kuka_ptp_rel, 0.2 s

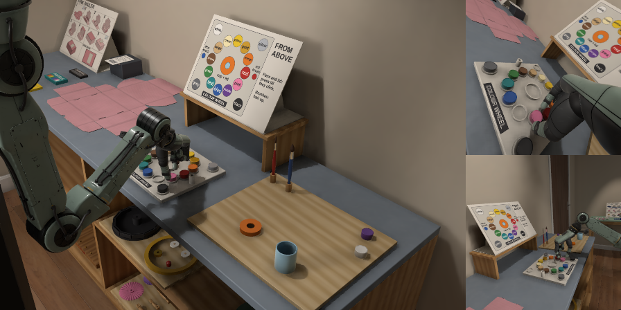R joints -51 -2 124 16 -86 -21, 301 396 55, 1 4 -100, 23 97 5, 21, tips 20 28 148, 21 82 150, 8 54 76, -13 51 67. Torso joints 559. Base. Camera 554 -799 831, -5 86 -51, 100 7 2

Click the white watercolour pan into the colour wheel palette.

PTP_REL {A1 2.67, A2 1.95, A3 1.43, A4 0.68, A5 -4.03, A6 0.24}
GRIP(23.2)
SET_thumb({thumb_x -1.1, thumb_y -1.5, thumb_z 1.0})
SET_index({index_x -1.0, index_y 3.5, index_z 0.0})
SET_middle({middle_x 0.0, middle_y 0.4, middle_z 6.5})
SET_ring({ring_x 0.0, ring_y -2.5, ring_z 7.8})
